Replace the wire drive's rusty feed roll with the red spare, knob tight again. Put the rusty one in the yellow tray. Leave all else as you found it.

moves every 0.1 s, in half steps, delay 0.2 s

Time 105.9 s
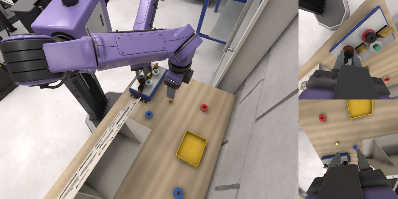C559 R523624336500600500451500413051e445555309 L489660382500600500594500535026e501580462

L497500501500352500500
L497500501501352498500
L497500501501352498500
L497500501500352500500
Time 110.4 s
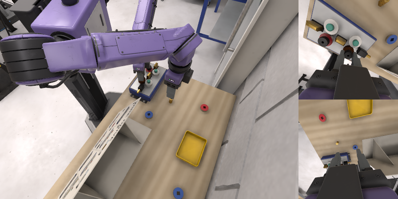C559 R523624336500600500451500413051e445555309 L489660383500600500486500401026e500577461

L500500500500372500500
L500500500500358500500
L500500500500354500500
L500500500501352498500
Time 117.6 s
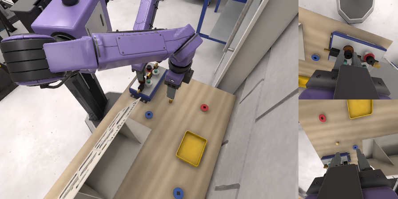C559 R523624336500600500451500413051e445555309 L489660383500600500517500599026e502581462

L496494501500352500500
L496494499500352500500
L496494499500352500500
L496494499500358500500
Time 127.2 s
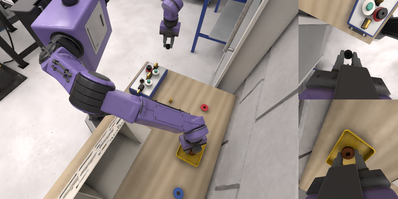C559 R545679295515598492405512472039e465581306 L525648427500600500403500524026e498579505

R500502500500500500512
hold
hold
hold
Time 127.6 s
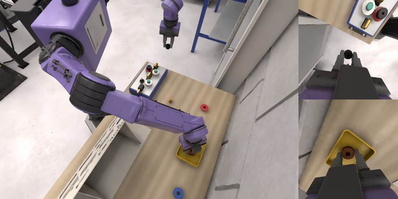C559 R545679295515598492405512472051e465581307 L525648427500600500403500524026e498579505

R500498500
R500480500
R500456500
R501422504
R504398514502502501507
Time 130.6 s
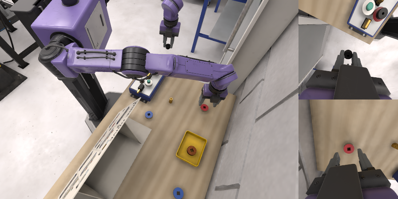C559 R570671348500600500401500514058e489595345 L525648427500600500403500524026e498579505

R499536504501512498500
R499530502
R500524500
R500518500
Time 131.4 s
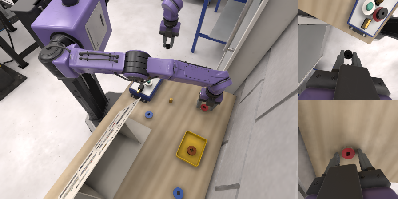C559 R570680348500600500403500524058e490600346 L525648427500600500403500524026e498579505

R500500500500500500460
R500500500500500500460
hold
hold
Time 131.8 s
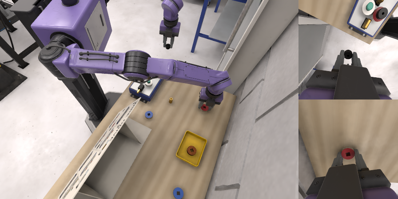C559 R570680348500600500403500524039e490600346 L525648427500600500403500524026e498579505

hold
R500478500
R499454502
R497420503500498500500
R488394504500494500500e489420477
R468380512500486500500
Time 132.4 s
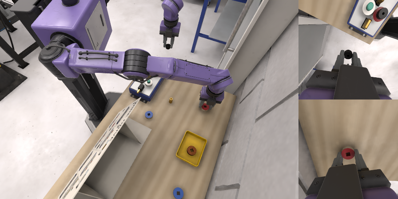C559 R570675349501600500403500524039e489595345 L526648427500600500403500524026e498579505

R447380520500476500500
R417404533499464502500
R392432544499452502500e434378457
R375464550499444502500e431396455
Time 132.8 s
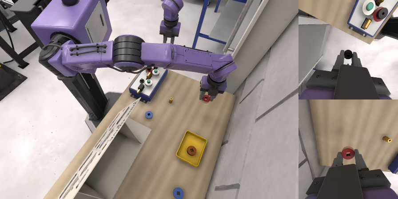C559 R563657351501600500401501513039e483576340 L526648427500600500403500524026e498579505

R366482554499440502500e431414455
R363494555499438502500e435430461
R362498557501438503500e438442464
R362500557501438503500e441452467
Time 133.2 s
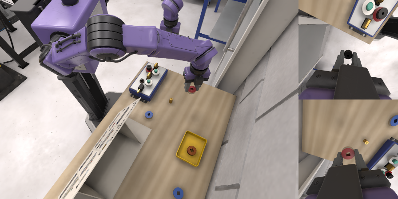C559 R543652360501600499402501482039e472560333 L525648427500600500403500524026e498579505

R362500557499438502500e445460471
R363500555499438502500
R363500555499438502500
R363502555499438502500e457474483
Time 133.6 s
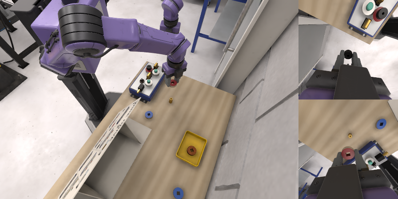C559 R521652369501600500414501449039e462553328 L525648427500600500403500524026e498579505

R365504555499438502500e465480486
R373508550499442502500e474486489
R388512544501448503500
R415520532501462503500
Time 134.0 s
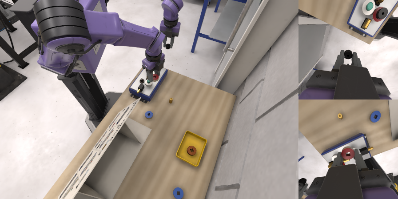C559 R500653378501600499436500423039e456548326 L525648427500600500403500524026e498579505

R444526523501474503500
R470524513500486500500
R487520506
R495512502
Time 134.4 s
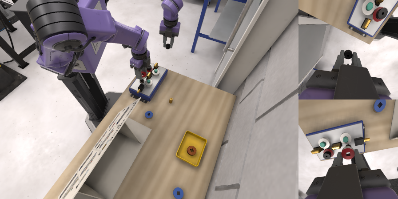C559 R488656383500600500451500413039e456548327 L525648427500600500403500524026e498579505

hold
R500502500
hold
hold
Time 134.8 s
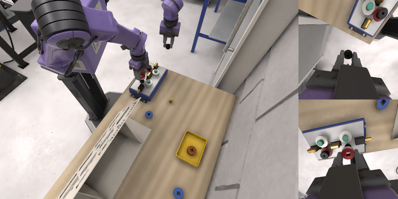C559 R488658383501600500451500413039e456548328 L525648427500600500403500524026e498579505

hold
R500510500499500502500
R500520500
R500528500e521514507
R500530500
R500526500
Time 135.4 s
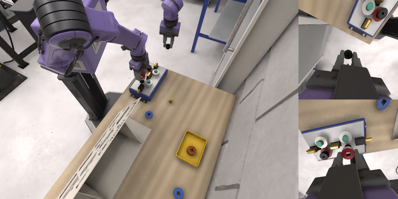C559 R488660383500600500451500413039e459549330 L525648427500600500403500524026e498579505

R498522499
R498520499
R500518500
R500512500
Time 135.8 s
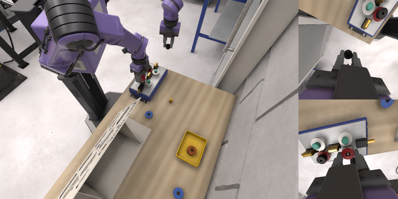C559 R488664383500600500451500413039e461550331 L525648427500600500403500524026e498579505

hold
hold
R500502500500498500500
hold
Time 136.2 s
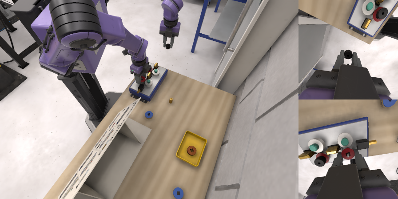C559 R488666383500600500451500413039e462551332 L525648427500600500403500524026e498579505

hold
hold
R500504500500500500512
hold
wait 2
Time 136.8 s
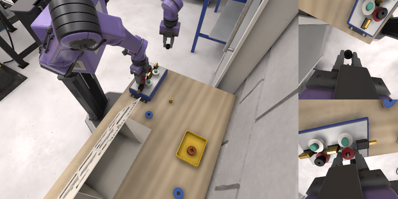C559 R488666383500600500452500412051e462551332 L525648427500600500403500524026e498579505

R498488499
R498466499
R504440493
R515416482e448486448
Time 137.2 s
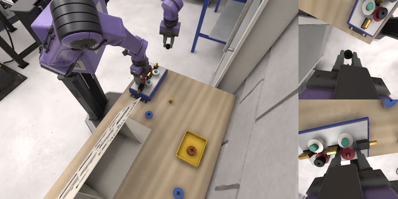C559 R488666383500600500452500412051e461550331 L525648427500600500403500524026e498579505

R531408460e440496433 L492500491
R549410436e441506425 L482502477
R562420416e446514429 L466504457
R573428402e454520436 L452506437
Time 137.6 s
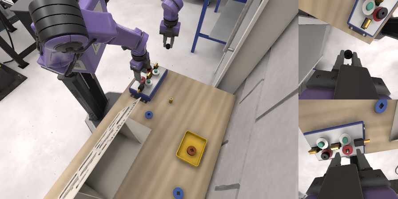C559 R491653380501600500452500412051e452549322 L525648427500600500403500524026e498579504

R577434397e464522445 L437508419
R578436394e472522457 L426510407
R578436394e480520466 L420512401
R578438394e489518475 L417512396
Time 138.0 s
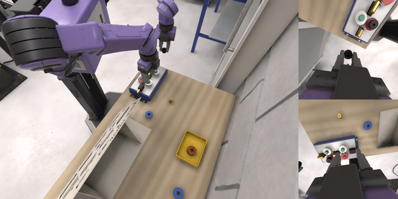C559 R502641365500600501452501412051e445552312 L517649416500600501403500524026e501578495

R575440399e497514484 L415512395
R570446406e503512491 L415512395
R559454421e508508496 L420514401
R547464438e509506499 L428514412
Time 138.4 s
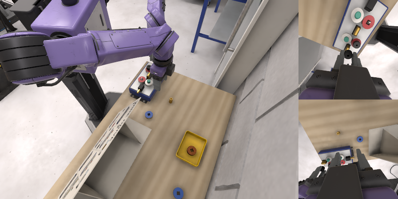C559 R514631348500600501452500412051e443555308 L503651400500600501403500524026e504579480

R531474458e508504501 L442514428
R520484473 L457516447
R511490485 L472516465
L485514482
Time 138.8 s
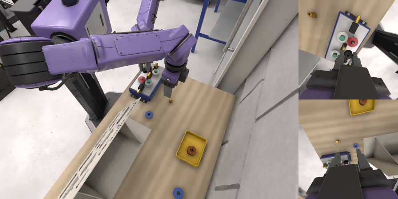C559 R521625338500600500452500412051e444556308 L492653386500600501403500524026e503581466

R505498498 L494510492
L499508497
hold
hold
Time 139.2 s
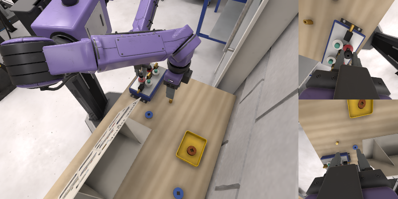C559 R523624336500600500452500412051e445556308 L489656383500600500403500524026e503583463

hold
L499500502
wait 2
L499504502
L501510503
L501516503
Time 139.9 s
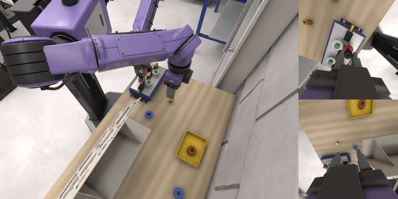C559 R523624336500600500452500412051e445556308 L489656383500600500403500524026e503583463

L502518501
L500518500
L500518500
L500512500
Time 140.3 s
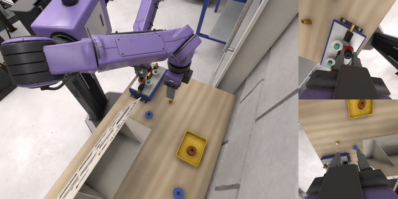C559 R523624336500600500452500412051e445556308 L489658383500600500403500524026e503584463

hold
hold
L499504502500546500500
L499504502500592500500
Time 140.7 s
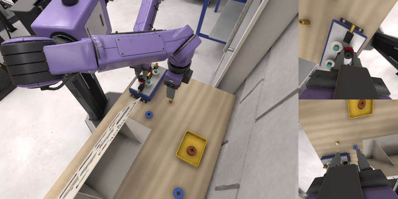C559 R523624336500600500452500412051e445556308 L489660383500600500403500524026e503585463

L499504502500632500500
L499504502500646500500
L499504502500650500500
L499504502500650500500
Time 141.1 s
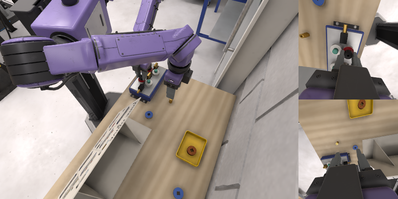C559 R523624336500600500452500412051e445556308 L489660383500600500425500566026e503583463

L499504502500650500500
L499504502500650500500
L499504502500650500500
L499504502500650500500
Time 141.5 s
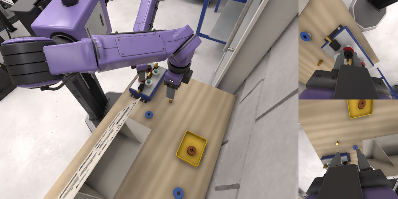C559 R523624336500600500452500412051e445556308 L489660383500600500499500600026e502582462

L499504504500650500500
L499502504500650500500
L499502504502650501500
L499502504502650501500
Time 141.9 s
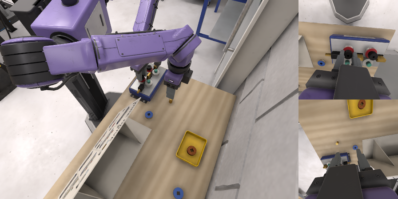C559 R523624336500600500452500412051e445556308 L489660382500600500573500568026e502580462

R499498502 L499502504502650501500
L501502504500650500500e495488496
L501500504502648501500
L501500504502648501500
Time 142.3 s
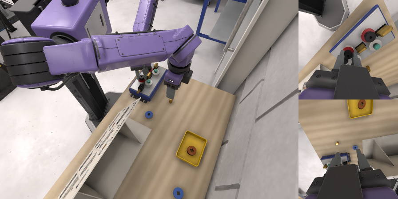C559 R523624336500600500452500412051e445556308 L489660382500600500600500491026e501579462

L501500504502648501500
L501500504500650500500
L501500503500650500500
L501500503500650500500
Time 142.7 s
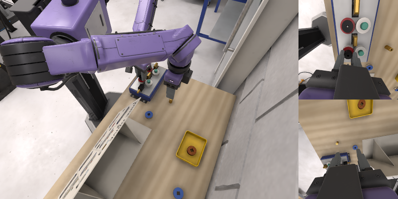C559 R523624336500600500452500412051e445556308 L489660382500600500561500421026e501578461

L501500503500650500500
L501500503500650500500
L501500503500650500500
L501500503500642500500
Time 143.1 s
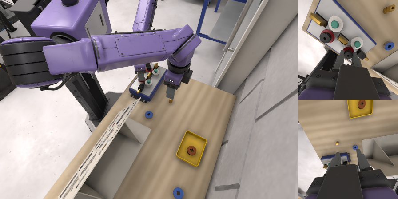C559 R523624336500600500452500412051e445556308 L489660383500600500482500402026e500577461

L501500503500602500500
L501500503500558500500
hold
hold
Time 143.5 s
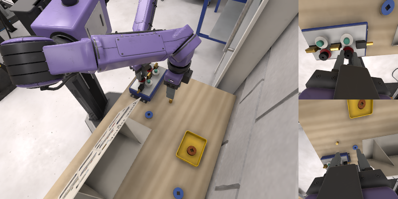C559 R523624336500600500452500412051e445556308 L489660383500600500421500438026e500577461

hold
hold
L501500503500494500510
L501500503500484500500
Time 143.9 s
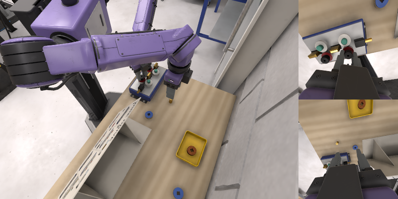C559 R523624336500600500452500412051e445556308 L489660383500600500418500443026e500577461

L500498500500444500500
L500498500500404500500e499498497
L498498499500370500500
L500500500500358500500
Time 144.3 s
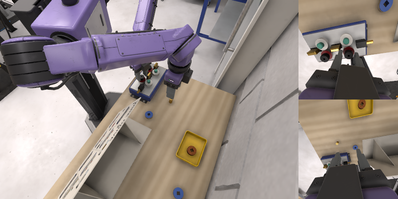C559 R523624336500600500452500412051e445556308 L489660383500600500434500425036e500577461

L500500500500354500500
L500500500500352500500
L500500500500352500500
L500500500500352500500e500500500
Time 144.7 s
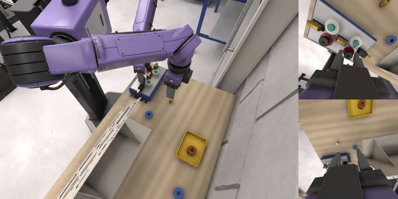C559 R523624336500600500452500412051e445556308 L489660383500600500509500400036e501577461

L500498500501352498500
L500498500501352498500
L500500500500352500500
L500500500500352500500
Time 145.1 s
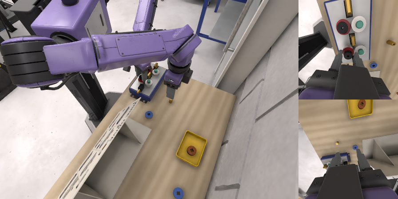C559 R523624336500600500452500412051e445556308 L489660383500600500580500440036e501577461

L499500502500352500500
L499500502501352498500
L500500500501352498500
L500500500501352498500
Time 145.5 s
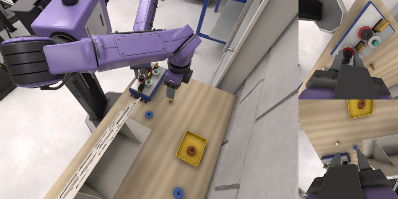C559 R523624336500600500452500412051e445556308 L489660383500600500598500518036e501579462

L500500500500352500500
L499500502500352500500
L500500500500352500500e501504503
L500500500501352498500
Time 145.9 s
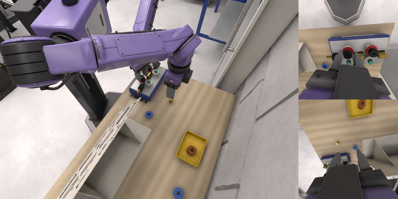C559 R523624336500600500452500412051e445556308 L489660383500600500552500585036e502580462

L498502499501352498500
L498502499501358498500
L500502500500398500500
L500500500500444500464
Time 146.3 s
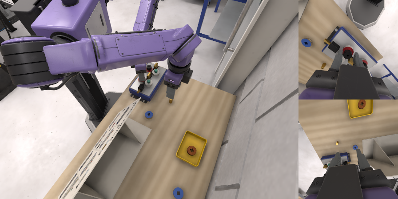C559 R523624336500600500452500412051e445556308 L489660383500600500473500596036e502581462

L500500500500482500500
L500500500500508500500
L499500502500552500500
L499500502500596500500
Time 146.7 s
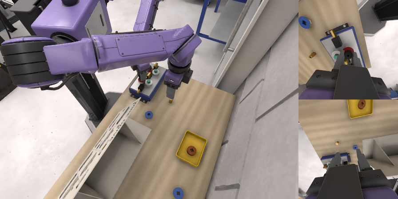C559 R523624336500600500452500412051e445556308 L489660383500600500451500587026e502582462

L499500502500630500500
L499500502500644500500
L499500502500648500500
L499500504500648500500
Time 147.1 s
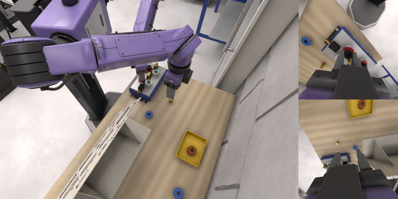C559 R523624336500600500452500412051e445556308 L489660383500600500510500600026e502581462

L499500504500648500500
L499500504500650500500
L499500504502650501500
L499500504502650501500
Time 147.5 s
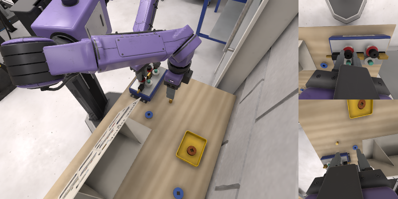C559 R523624336500600500452500412051e445556308 L489660382500600500580500560026e501580462

L499500504502648501500
L501500504502648501500
L501500504502648501500
L501500504500650500500e496488499
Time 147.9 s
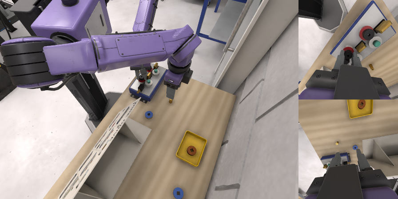C559 R523624336500600500452500412051e445556308 L489660382500600500598500481026e501579461

L501500504500650500500
L501500504500650500500
L501500504500648500500
L503500503500648500500
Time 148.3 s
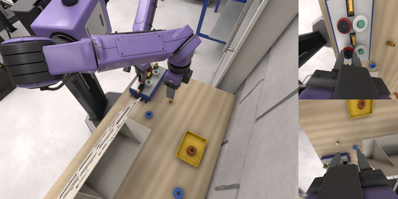C559 R523624336500600500452500412051e445556308 L489660382500600500551500414026e501577461

L503500503500648500500
L503500503500648500500
L501500503500648500500
L501500503500642500500
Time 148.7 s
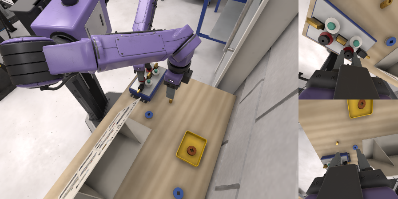C559 R523624336500600500452500412051e445556308 L489660383500600500471500404026e500577461

L502500501500604500500
hold
hold
hold
